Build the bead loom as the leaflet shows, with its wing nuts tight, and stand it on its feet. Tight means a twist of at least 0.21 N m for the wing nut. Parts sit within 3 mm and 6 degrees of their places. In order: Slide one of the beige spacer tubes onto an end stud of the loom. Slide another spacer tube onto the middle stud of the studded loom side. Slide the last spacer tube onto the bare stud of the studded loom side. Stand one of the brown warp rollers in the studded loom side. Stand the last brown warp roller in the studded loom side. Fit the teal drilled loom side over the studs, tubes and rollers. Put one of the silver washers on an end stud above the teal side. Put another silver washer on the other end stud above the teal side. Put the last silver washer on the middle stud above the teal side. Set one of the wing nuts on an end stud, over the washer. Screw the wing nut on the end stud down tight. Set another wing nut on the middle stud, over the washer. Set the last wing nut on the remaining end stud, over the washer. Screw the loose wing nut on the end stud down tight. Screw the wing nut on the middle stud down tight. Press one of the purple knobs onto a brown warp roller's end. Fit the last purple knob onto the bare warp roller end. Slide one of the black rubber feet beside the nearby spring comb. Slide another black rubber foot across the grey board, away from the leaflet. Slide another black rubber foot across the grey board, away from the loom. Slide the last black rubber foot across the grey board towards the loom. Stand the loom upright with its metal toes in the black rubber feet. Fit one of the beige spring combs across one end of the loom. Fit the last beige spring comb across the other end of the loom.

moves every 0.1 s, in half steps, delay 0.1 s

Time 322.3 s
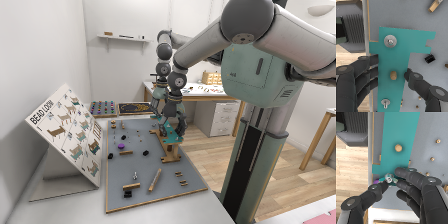C522 R497579455500600501413501450012t500485645i523514646m500514647r477514647e496482523 L512583408500600500404500471037t500528645i523473647m500473647r477473646e541477349

hold
hold
hold
hold
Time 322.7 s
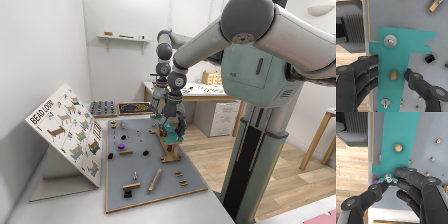C522 R497579455501600501413501450012t500485645i523514646m500514647r477514647e496482523 L512583408500600500404500471037t500528645i523473647m500473647r477473646e541477349

hold
hold
hold
hold
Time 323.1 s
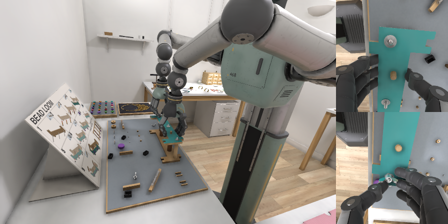C522 R497579455501600501413501450012t500485645i523514646m500514647r477514647e496482523 L512583408500600500404500471037t500528645i523473647m500473647r477473646e541477349

hold
hold
hold
hold
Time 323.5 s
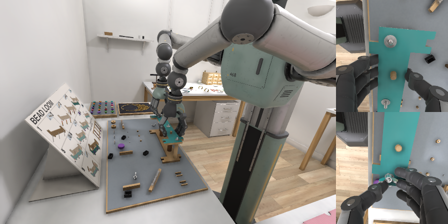C522 R497579455501600501413501450012t500485645i523514646m500514647r477514647e496482523 L512583408500600500404500471037t500528645i523473647m500473647r477473646e541477349

hold
hold
hold
hold
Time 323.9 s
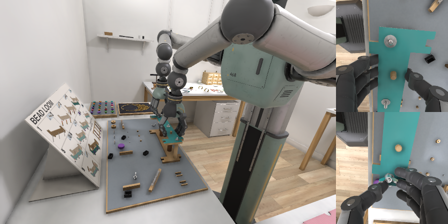C522 R497579455501600501413501450012t500485645i523514646m500514647r477514647e496482523 L512583408500600500404500471037t500528645i523473647m500473647r477473646e541477349

R503498497t500496500i500504500m500503499r500503500
R504498499t500493500i500507500m500506499r500507500
R502498500t500490500i500510500m500510499r500510500
R502496502t500491500i500509500m500509500 L500502500
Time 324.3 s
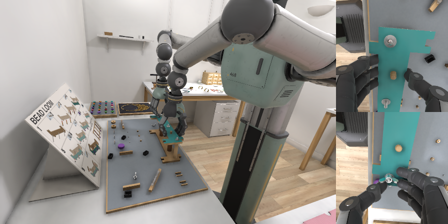C522 R497579455501600501413501450022t500480644i523519646m500519646r477520647e496482524 L512583409500600500404500470037t500528645i523473647m500473647r477473646e541477349

R500490502
R502482500 L502502498
R502478500i500501500r500501500
R500476500r500501500 L503500495
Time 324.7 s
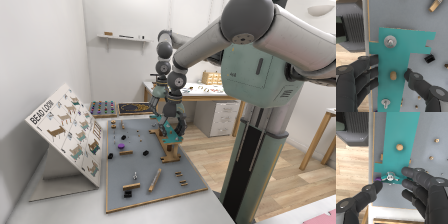C522 R497576456501600500414501450033t500474645i523525646m500525646r477524647e497481525 L511583408500600500405500470037t500528645i523473647m500473647r477473646e541477348

R500476502 L503500493
R501476504e507480503 L504500491
R500480502e506476501 L506500489
R500484500e504482499 L507500484
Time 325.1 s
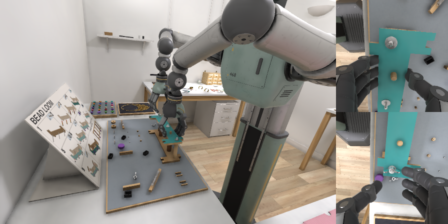C522 R497572457500600500414501450034t500474645i523525646m500525646r477525647e498478526 L512583407500600500405500469037t500529645i523474647m500474647r477473646e541477348

R502490502 L508500482
L510500481
L509502484
L507500486
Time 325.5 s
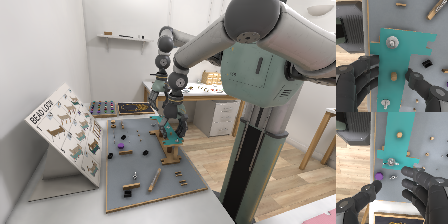C522 R496570457501600500414501450034t500474645i523525646m500525646r477525647e499476526 L512583404500600499405500469038t500529645i523475646m500474647r477473646e542477345

L508500492
hold
hold
L504500499
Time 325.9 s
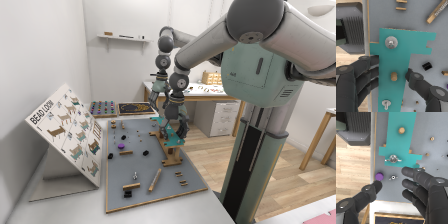C522 R496570457501600500414501450034t500474645i523525646m500525646r477525647e499476526 L513583403500600499405500469037t500529645i523474647m500474647r477474646e542477344

hold
hold
hold
hold
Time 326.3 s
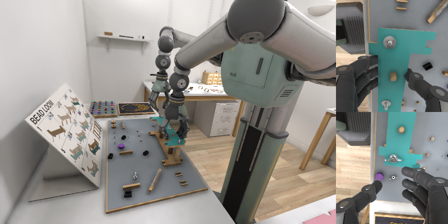C522 R496570457501600500414501450034t500474645i523525646m500525646r477525647e499476526 L513583403500600500405500469037t500528645i523473647m500473647r477473646e542477343

hold
hold
hold
hold
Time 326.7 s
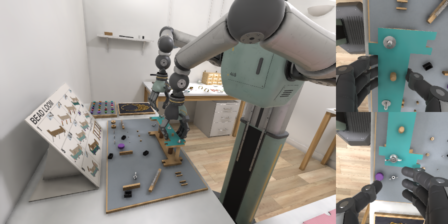C522 R496570457501600500414501450034t500474645i523525646m500525646r477525647e499476526 L513583403500600500405500469037t500528645i523473647m500473647r477473646e542477343

hold
hold
hold
hold
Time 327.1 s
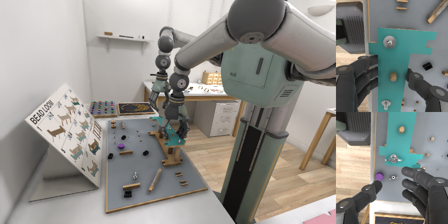C522 R496570457501600500414501450034t500474645i523525646m500525646r477525647e499476526 L513583403500600500405500469037t500528645i523473647m500473647r477473646e542477343

hold
hold
hold
hold
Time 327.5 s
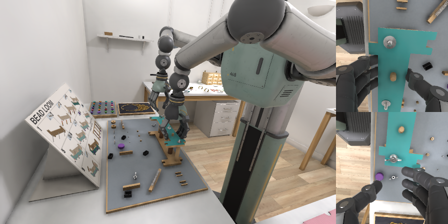C522 R496570457501600500414501450034t500474645i523525646m500525646r477525647e499476526 L513583403500600500405500469037t500528645i523473647m500473647r477473646e542477343

hold
hold
Lt500486495i500507498m500506498r500505499
Lt500499499i500497500m500497500r500496501
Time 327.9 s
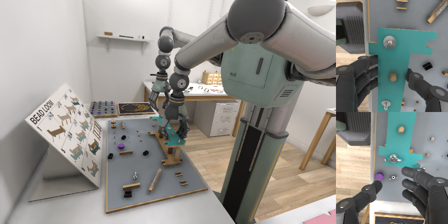C522 R496570457501600500414501450034t500474645i523525646m500525646r477525647e499476526 L513583403500600500405500469037t500528645i523473647m500473647r477473646e542477343

Lt500512500i500487500m500487500r500487501
Lt500516500i500485500m500485500r500485500
Lt500514500m500488500r500488500
Lt500509500
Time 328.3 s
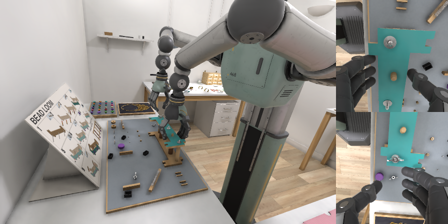C522 R496570457501600500414501450034t500474645i523525646m500525646r477525647e499476526 L513583403500600500405500469060t500539645i523461647m500461647r477461647e542477343

Lt500504500i500497500
hold
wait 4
L502492498
L502480498
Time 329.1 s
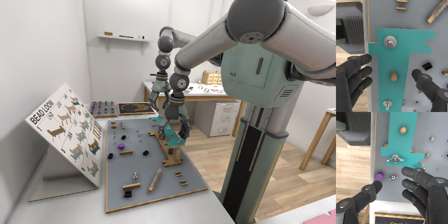C522 R496570457501600500414501450034t500474645i523525646m500525646r477525647e499476526 L513583403500600499405500469069t500544645i523457647m500457647r477457647e543477343

L503470495
L500462492
L496460482
L494462475
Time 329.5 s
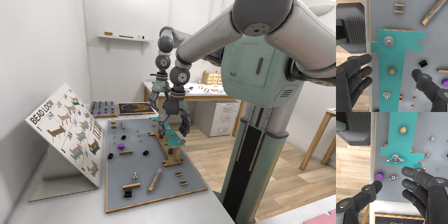C522 R496570457501600500414501450034t500474645i523525646m500525646r477525647e499476526 L513576401500600499405499469069t500544645i523457647m500457647r477457647e545472341

L494468473
L495476479
L497484486
L501492494
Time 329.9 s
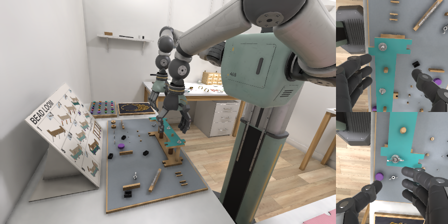C522 R496570457501600500414501450034t500474645i523525646m500525646r477525647e499476526 L511571397500600500405499469069t500544645i523457647m500457647r477457647e547469339

hold
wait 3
Rt500499501i500501500r500501500
Rt500491503i500514503m500508502r500514503
Rt500475505i500538502m500524504r500539502
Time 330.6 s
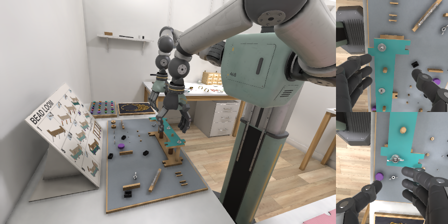C522 R496570457501600500414501450037t500472645i523528647m500527647r477528647e499476526 L511570396500600499405500469069t500544645i523457647m500457647r477457647e547469338

Rt500464503i500555495m500539502r500564490
Rt500460498i500561482m500540498r500556485
Rt500472496i500543481r500536484
Rr500514491
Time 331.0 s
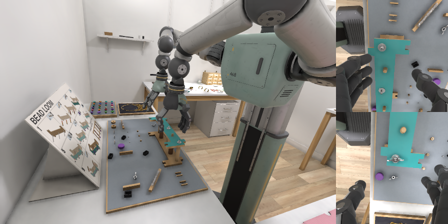C522 R496570457501600500414501450118t500433648i523594637m500569648r477591638e499476526 L511570396500600499405500469069t500544645i523457647m500457647r477457647e547469338

Rt500491497i500509493r500511491
Rm500502499
Li500499500m500499500r500499500
Lt500506501i500489501m500494501r500489501
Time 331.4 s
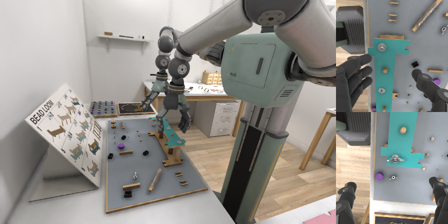C522 R496570457501600500414501450126t500425645i523602630m500574647r477601630e499476526 L511570396500600499405500469070t500544645i523457647m500457647r477457647e547469338

Lt500512503i500471499m500484502r500471499
Lt500526501i500457492m500475501r500456492
Lt500525500i500461488m500475499r500455484
Lt500517499i500470486r500474488
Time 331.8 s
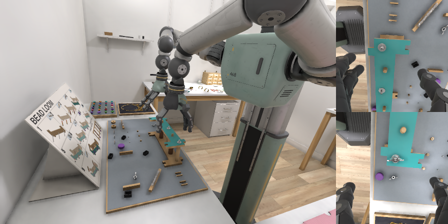C522 R496570457501600500414501450126t500424645i523602629m500574646r477602629e499476526 L511570396500600499405500469106t500561648i523423644m500438649r477422644e547469338

Lt500510497i500481488r500486491
Lt500505498i500489492m500498499r500491493
hold
R504498499500496500500t500503500m500497500 L502498498500498500500t500500499m500502499
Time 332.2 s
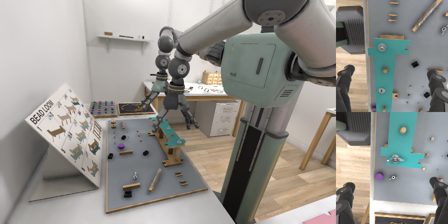C522 R496570457501600500414501450126t500424645i523602629m500574646r477602629e499476526 L511570396500600499405500469126t500574645i523399630m500427647r477399631e547469338

R502498502500480500500t500506500m500494500 L499500494500490500500t500495500m500505500
R501498504500462500500t500509500m500491500 L496500491500482500500t500492500i500499499m500508500
R499498506500438500500t500510500m500490500 L493500485500470502500t500490500m500510500e501502496
R500498508500418500500t500510500m500490500 L489500480500462502500t500490500m500510500e503504493
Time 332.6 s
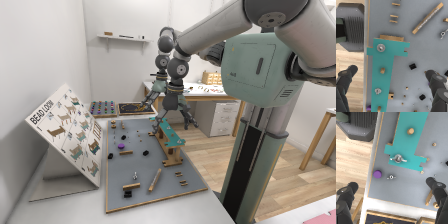C522 R496570458501600500426501433117t500432645i523602629m500566647r477602629e499477527 L510570395500600499408500460117t500568646i523398629m500433647r477398630e547469338

R500498510500406500500t500509500m500489500 L487498476500454500500t500492500m500510500
R498500511500402500500t500507500m500489500e506498507 L486498474500450500500t500494500m500511500
R498498509500402500500t500506500m500489500e505494505 L486498474500448500500t500494499m500511500e503504493
R498496509500402502500t500506500m500489500e506498507 L487500476500448500500t500494499m500511500e504492499
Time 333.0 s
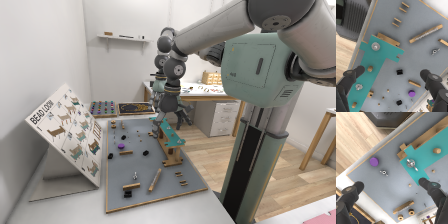C522 R495570461500600501487501401094t500441645i523602629m500553647r477602629e501477529 L506571390500600499428499430095t500559646i523397629m500446647r477398629e548471335

R498498511500402502500t500507499m500488500e506502509 L487500476500448500500t500493499m500511500e503494497
R498498511500402500500t500508499m500488500e504502507 L485498477500450500500t500492500m500511500
R498498511500400500500t500509500m500488500e504502507 L487500476500450500500t500492500m500512500
R498498511500398500500t500509500m500488500e506502509 L486500474500450500500t500491500m500512500
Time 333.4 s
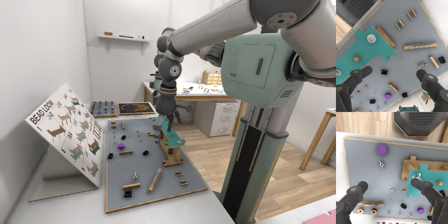C522 R494570463500600500558500418073t500449645i523602629m500539647r477602629e502477531 L503571385501600499460500408075t500552645i523397629m500459647r477398629e549470334

R498500511500400500500t500509500m500488500e506502509 L487500476500450502500t500491500m500512500e501508494
R498498511500400500500t500509500m500488500e506502507 L487500476500450502500t500491500m500512500e502494500
R498498511500398502500t500509500m500488500e506500507 L487500476500448500500t500491500m500512500e500496502
R500498510500400502500t500510500m500489500e504502507 L485504479500448500500t500491500m500512500
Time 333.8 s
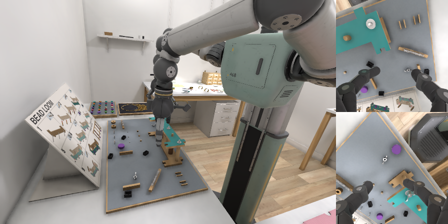C522 R492570466500600500600500490046t500460645i523602629m500524647r477602629e504477534 L499571379501600500503500400048t500541645i523397629m500475647r477398629e550471332

R500498510500400500500t500511500m500495500e504502507 L485508479500448500500t500490500m500506500
R498498509500398500500t500512500m500496500e506500507 L485510479500448500500t500488500m500505500
R498498509500400500500t500512500e506502507 L486512481500450500500t500488500
R498498511500404500500t500513500e504502507 L486510481500450502500t500487500e495508503
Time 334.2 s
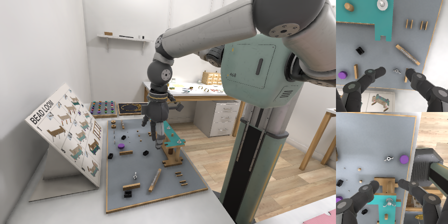C522 R491570468500600499579500561028t500472645i523602629m500517647r477602629e506478536 L495574375501600500541500409029t500530645i523397629m500483647r477398629e549475331

R500500510500402500500t500502499m500496499e504502507 L486510481500450502500m500502499e495500507
R501504512500400500500t500504498i500498501m500491497r500499501e504504507 L486512481500450500500t500497499i500501501m500506498r500501501e493510506
R498504511500400502500t500503500i500500499m500500499r500501500e504506507 L486512481500450500500t500498500i500500501m500501500r500500499
R496504511498400502500i500501499m500502501e506504507 L486512481500448500500t500496500
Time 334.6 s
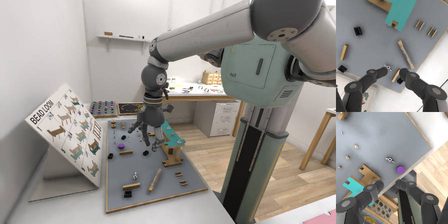C522 R490571470501600499517501598016t500478644i523601630m500511645r477602629e507479538 L491576371501600500572500431018t500522645i523397629m500486646r477398630e548477332

R498506511500400500500t500503501 L487514478500448500500t500496499i500501501m500503499r500500499
R500508510500406500500t500501500m500500501r500499501 L486516481498450502500t500492497i500503503m500510496r500502502
R502518508500420500500t500505498i500497503m500493497r500498502 L483522479498450502500t500498500i500499499m500498500r500500501
R503528505500438500500t500502500i500500501m500501500r500499500 L481528480500452500500
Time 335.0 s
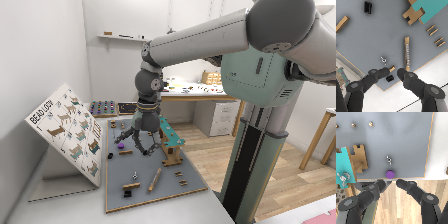C522 R490573471501600499457501590017t500480645i523603629m500515647r477603629e508480539 L487580367500600500591500459009t500517644i523399631m500491644r477399630e548481331

R502542502500462500500 L479538478500454500500r500499499
R503554497500482500500r500501499 L479546478500456500500m500497501
R505560495 L482548481500466502500r500499499
R505556495i500501499r500503498e486532491 L487540487500478502500
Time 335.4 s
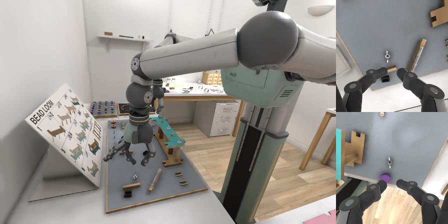C522 R490585472502600500435501576016t500482645i523602630m500516647r477600632e505484537 L482590362501600501600499495016t500518645i523397629m500484646r477398629e545491333

R505548497498500502500r500503497e490536494 L494532493500488500500e491520514
R506540499r500502498e492526493 L500524498498494500500
R505530497e490516490 L502520502
R505524497e492516492 L504520499500500502500
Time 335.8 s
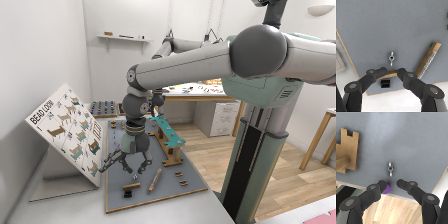C522 R491595471501600499435501576016t500482645i523601630m500516647r477602629e504490536 L481596362501600500600499501016t500518645i523397629m500484646r477397629e544494335

R503518495e495514495 L502514498
R502512498e497514497 L504510499
Re497506497 L502500500
hold
